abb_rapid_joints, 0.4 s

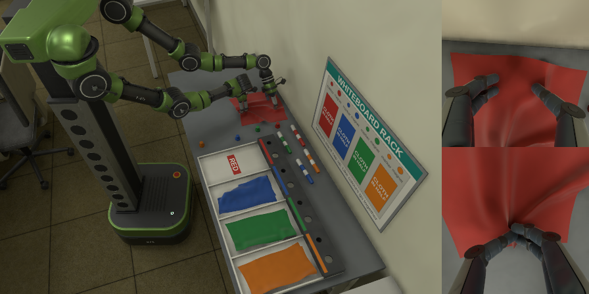R joints -35 39 45 36 -69 98, 573 189 11, 9 -2 -100, 28 -96 4, 0, tips 0 -5 141, 12 2 143, -12 6 145. L joints 5 36 50 36 -71 89, 729 230 15, 18 10 -98, 29 -96 -5, 54, tips 0 36 146, 12 -35 147, -12 -35 147. Torso joints 609. Base. Camera 547 -1015 1227, -5 62 -78, 100 2 -6
T_ROB_R: MoveAbsJ [-35.1,38.7,44.5,36.4,-69.4,98.4], vmax, fine, tool0;
T_ROB_R: g_MoveTo 0.0;
T_ROB_R: Set_thumb [0.0,-4.9,141.0];
T_ROB_R: Set_index [11.5,1.9,143.1];
T_ROB_R: Set_middle [-11.5,5.6,144.9];
T_ROB_L: MoveAbsJ [5.1,35.9,49.6,36.5,-70.6,89.2], vmax, fine, tool0;
T_ROB_L: g_MoveTo 53.7;
T_ROB_L: Set_thumb [0.0,35.9,145.7];
T_ROB_L: Set_index [11.5,-35.0,146.8];
T_ROB_L: Set_middle [-11.5,-34.8,146.6];
Set_torso [608.8];
Set_base [0.0,0.0,0.0];

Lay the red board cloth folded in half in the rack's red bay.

T_ROB_R: MoveAbsJ [-35.1,39.0,43.4,36.5,-68.9,97.9], vmax, fine, tool0;
T_ROB_R: Set_thumb [0.0,12.4,131.0];
T_ROB_R: Set_index [11.5,-11.9,135.8];
T_ROB_R: Set_middle [-11.5,-11.1,136.5];
T_ROB_L: MoveAbsJ [5.2,36.2,47.8,36.9,-69.4,88.2], vmax, fine, tool0;
T_ROB_L: g_MoveTo 54.6;
T_ROB_L: Set_thumb [0.0,36.6,145.4];
T_ROB_L: Set_index [11.5,-35.5,146.7];
T_ROB_L: Set_middle [-11.5,-35.5,146.5];
Set_base [0.0,0.1,0.0];
